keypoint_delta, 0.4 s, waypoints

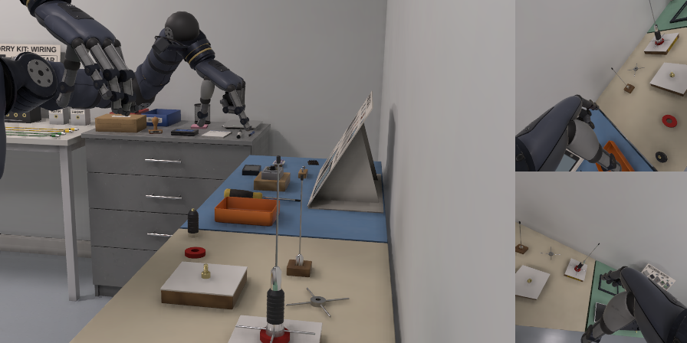R -221 102 836, 0 100 0, 89 0 -45, 96, tips 15 -12 123, 21 106 124, 4 106 125, -13 107 122, -28 104 102. L -68 199 1278, 5 100 5, -87 1 50, 72, tips 15 12 123, 15 -106 124, 6 -44 74, -10 -40 66, -21 -39 60. Camera 450, 0 23 97, 100 -1 0

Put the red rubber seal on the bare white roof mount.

R500500500 L495517479509500502502498506t500500500i500500500m500500500r500500500l500500500
